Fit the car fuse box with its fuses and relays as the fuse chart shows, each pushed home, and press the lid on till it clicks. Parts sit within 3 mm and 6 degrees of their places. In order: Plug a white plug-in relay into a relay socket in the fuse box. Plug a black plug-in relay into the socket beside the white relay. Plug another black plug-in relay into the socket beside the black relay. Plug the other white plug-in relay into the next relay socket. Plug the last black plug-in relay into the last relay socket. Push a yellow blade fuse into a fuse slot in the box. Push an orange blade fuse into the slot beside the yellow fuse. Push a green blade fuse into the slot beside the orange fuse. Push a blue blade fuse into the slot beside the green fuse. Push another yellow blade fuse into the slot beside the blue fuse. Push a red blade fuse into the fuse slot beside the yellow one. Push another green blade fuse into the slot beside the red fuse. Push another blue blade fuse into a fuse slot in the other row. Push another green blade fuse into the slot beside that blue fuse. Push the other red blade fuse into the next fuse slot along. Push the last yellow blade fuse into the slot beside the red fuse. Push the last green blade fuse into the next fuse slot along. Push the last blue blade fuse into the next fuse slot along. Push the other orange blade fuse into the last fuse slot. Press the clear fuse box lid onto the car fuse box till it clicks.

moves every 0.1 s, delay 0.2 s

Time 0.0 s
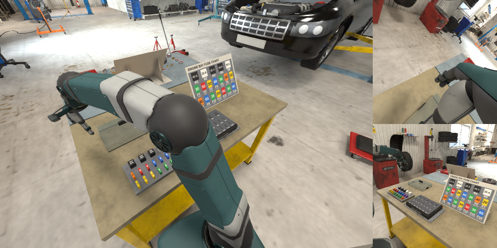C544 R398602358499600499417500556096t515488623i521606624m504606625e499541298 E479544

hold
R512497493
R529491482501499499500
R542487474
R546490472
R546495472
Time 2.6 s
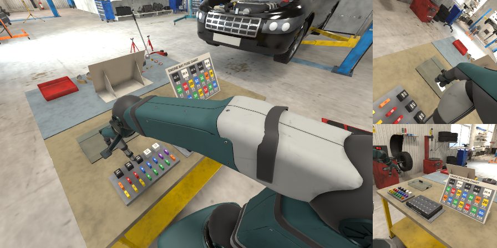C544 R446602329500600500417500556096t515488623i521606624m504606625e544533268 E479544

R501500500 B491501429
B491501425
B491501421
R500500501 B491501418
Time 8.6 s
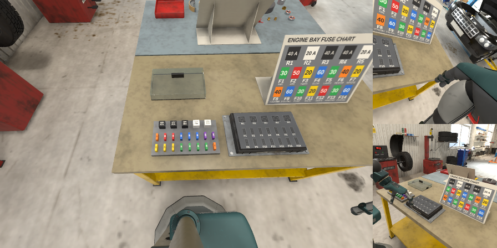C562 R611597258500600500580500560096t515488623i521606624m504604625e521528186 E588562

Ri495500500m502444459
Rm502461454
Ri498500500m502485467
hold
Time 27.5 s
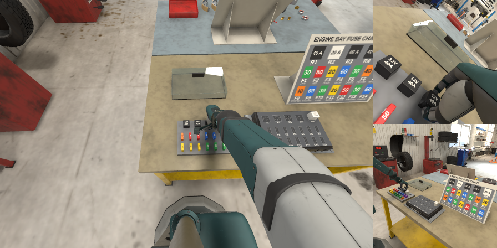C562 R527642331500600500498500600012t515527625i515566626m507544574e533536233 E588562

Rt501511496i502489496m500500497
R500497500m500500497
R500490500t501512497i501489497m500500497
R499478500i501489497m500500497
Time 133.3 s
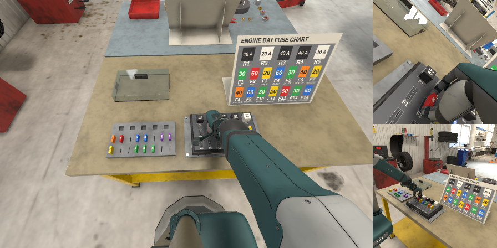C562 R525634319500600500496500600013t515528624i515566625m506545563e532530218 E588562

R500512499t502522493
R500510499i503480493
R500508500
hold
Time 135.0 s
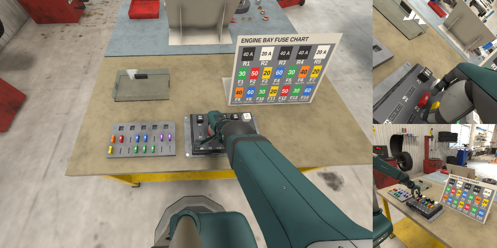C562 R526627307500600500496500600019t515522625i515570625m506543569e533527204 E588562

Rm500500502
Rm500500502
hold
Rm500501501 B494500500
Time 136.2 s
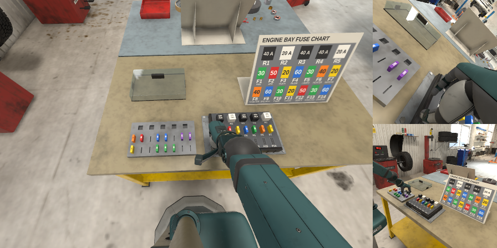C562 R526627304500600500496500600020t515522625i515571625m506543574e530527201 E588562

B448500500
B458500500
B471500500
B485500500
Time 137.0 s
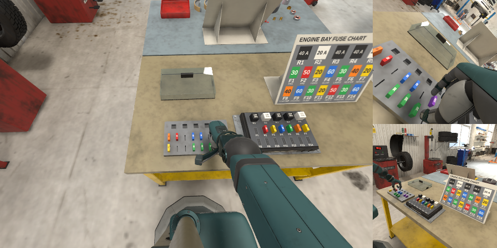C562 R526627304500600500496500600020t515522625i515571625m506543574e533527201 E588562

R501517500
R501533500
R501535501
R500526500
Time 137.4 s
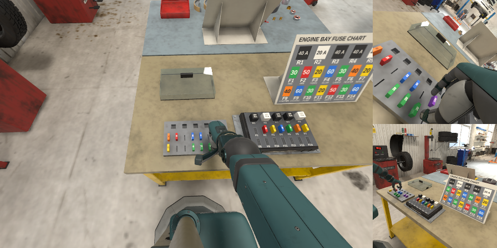C562 R526634304500600500496500600020t515522625i515571625m506544574e533528206 E588562

R500517499
R500510500
R500505500
hold
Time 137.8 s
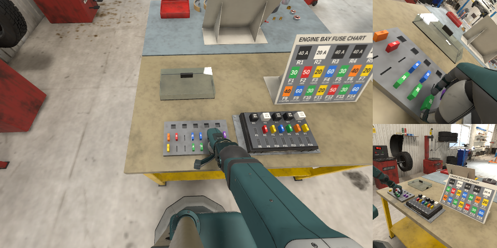C562 R526642304500600500496500600020t515522625i515571625m506544574e533529212 E588562

hold
Rt500507500i500495500
Rt500513500i500489500
Rt500513500i500489500
Rt500502499i500498499
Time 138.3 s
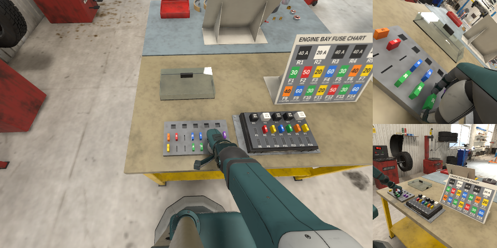C562 R526643304500600500496500600015t515525625i515568625m506544574e533529213 E588562

Rt501505497i501494497m500500499
R501501500t501510496i502490496m500500497
R501499500
R500494499t501512497i501490498m500500497
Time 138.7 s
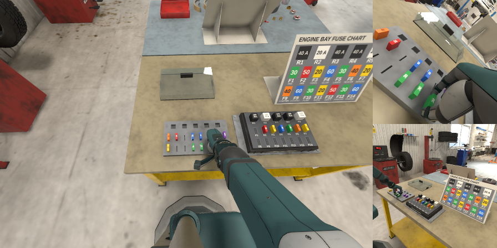C562 R526643304500600500496500600013t515527624i515567625m506544573e533529213 E588562

R500486500m500500497
R500471503500500500500m500500497
R500459508m500500497
R500463516
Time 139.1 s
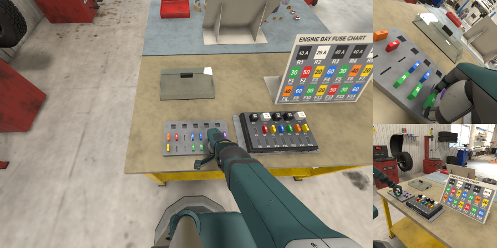C562 R526639304500600500496500600012t515528624i515567625m507544569e533528208 E588562

R499476525i502489497m500500497
R498488530
R498495529m500500497
R499498518
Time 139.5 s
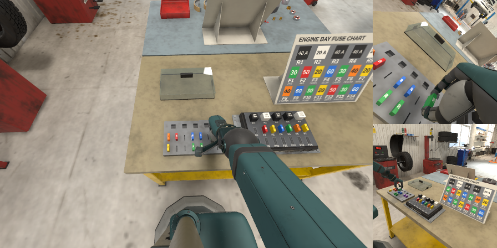C562 R526626313500600500496500600012t515528624i515567625m507544566e533528209 E588562

hold
Rm500501499
hold
hold
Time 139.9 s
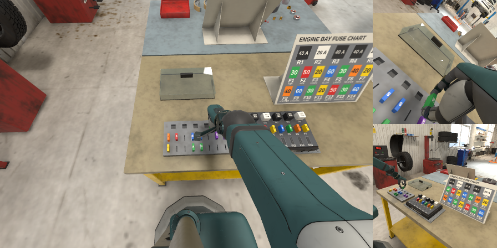C562 R525625319500600500496500600012t515528624i516567625m507544564e533529213 E588562

B508500500
B521500500
B536500500
R502500500 B547500500
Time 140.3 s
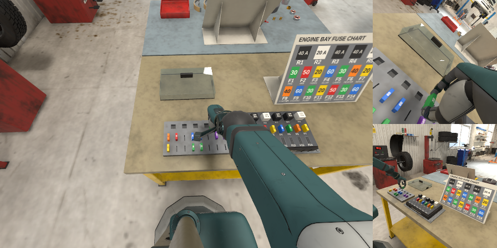C562 R526625319501600500496500600013t515528624i516567625m507545563e535529213 E588562

B556500500
B560500500
B561500500
B557500501
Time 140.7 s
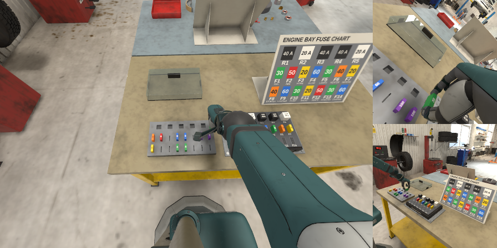C562 R526625319500600500496500600013t515528624i516567625m507545563e533529213 E588562

B548500501
B537500500
B523500500
hold
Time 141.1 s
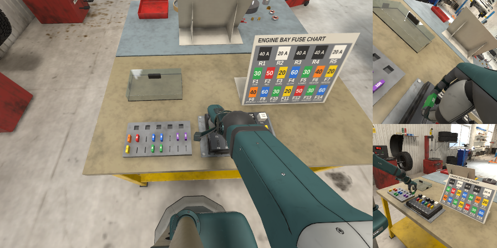C562 R525625319500600500496500600013t515528624i516567625m507545563e532529213 E588562

hold
hold
hold
hold
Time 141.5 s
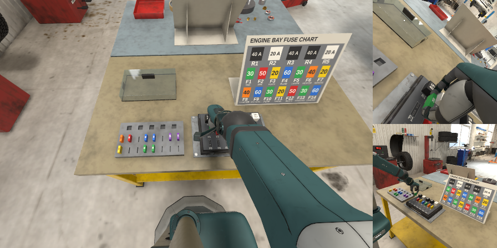C562 R526625319500600500496500600013t515528624i516567625m507545563e533529213 E588562

hold
R500508499t501513497i501487497
R501516499t502516496i502484495
R501517500500501500500
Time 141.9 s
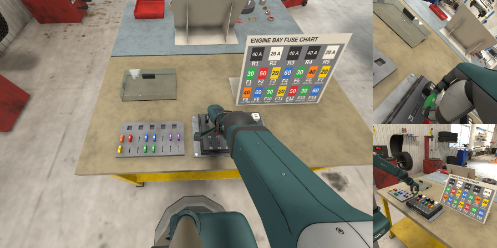C562 R526625319500600500496500600013t515528624i515567625m507545563e533529214 E588562

R501514499t502517496i503483495
R500507499
hold
R500500500500500500500
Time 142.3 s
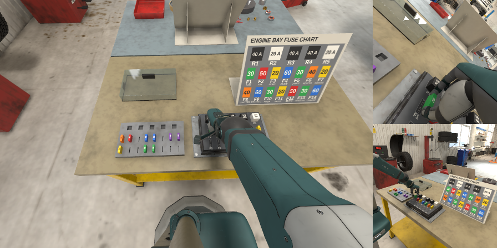C562 R526632318500600500497500600013t515528624i515566625m507545563e533530217 E588562

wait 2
R500501500
R500503500
R500506500
R500507500
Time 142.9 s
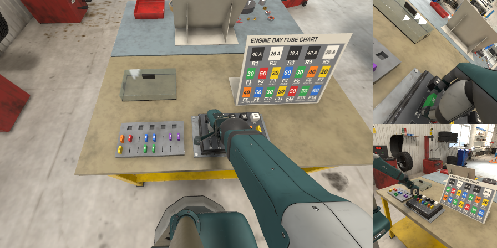C562 R526632319500600500497500600012t515528625i516566625m507545563e533530217 E588562

R500505500
hold
hold
hold
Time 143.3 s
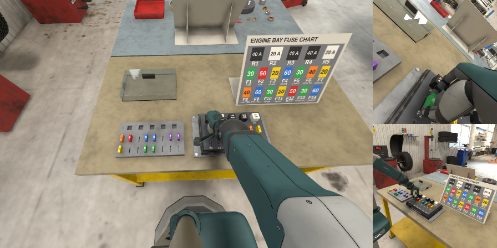C562 R526634319500600500497500600012t515528625i516566625m507545563e533530218 E588562

R500506500t502520494i503481494
R500511500t502521493i503480493
R500511500
R501511500
hold
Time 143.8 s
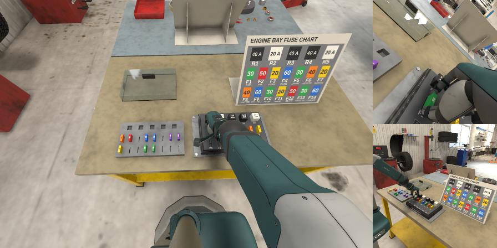C562 R526636319500600500497500600012t515528624i516566625m507545563e533530220 E588562

Ri502481494
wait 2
R500505500t501511497i501490497
R500503500t501500500i501500500
R500502500t500498500i500502500
R500498500t500497500i500503500
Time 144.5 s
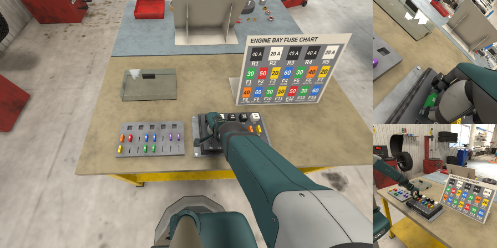C562 R526636319500600500497500600014t515527624i516566625m507545563e533530220 E588562

R500488500i500502500
R500478499
R499478495i500499500
R498483493t500499500i500501500m500499504
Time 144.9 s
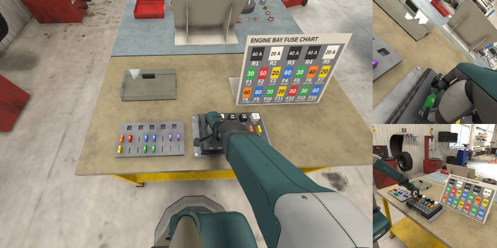C562 R526633319500600500497500600018t515524624i516569625m507545563e533530217 E588562

R498491495i499501500m500500506
Ri499502500m500500506
Rm500500506
Rm500499505
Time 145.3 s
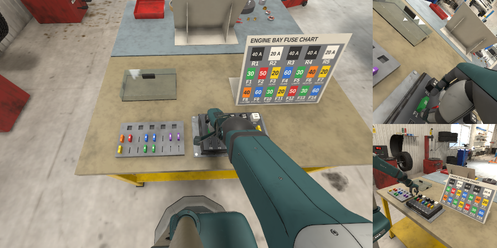C562 R525627317500600500497500600019t515523624i515570625m507544569e533529213 E588562

R500500499
B493500500
Rm499500501 B481500500
B467500500
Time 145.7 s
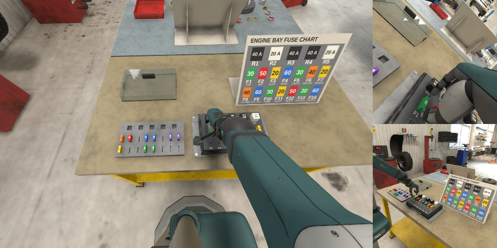C562 R525627317500600500497500600019t515523624i515571625m507543573e532529213 E588562

B455500500
B445500500
B439500500
B437500500
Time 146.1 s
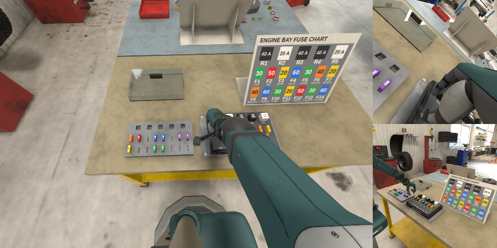C562 R525627317500600500497500600019t515523624i515571625m506543574e532529213 E588562

B438500500
B443500500
B450500500
B460500500
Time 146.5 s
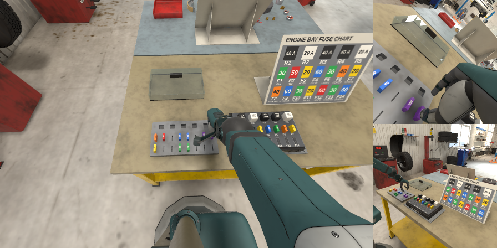C562 R525627317500600500497500600019t515523624i515571625m506543574e530529213 E588562

B473500500
B488500500
hold
hold
